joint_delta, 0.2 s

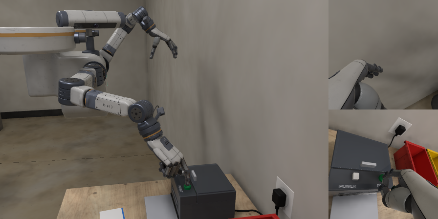R joints 91 103 -99 73 91 -54 4, 300 -623 140, -13 9 -99, 83 -54 -16, 0, tips 33 78 94, 28 109 121, 5 40 64, -10 38 59, -22 38 54. L joints 143 21 -95 100 105 -88 78, 383 -2 440, 0 0 -100, -100 0 0, 96, tips 15 12 123, 21 -106 124, 4 -106 125, -13 -107 122, -28 -104 102. Torso joints 688. Camera 191 -1358 582, 13 95 -29, 99 -15 -2

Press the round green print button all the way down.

R495490486487510509495500t500501500i501500501m500500500r500500500l500500500 L498495499494499500498500
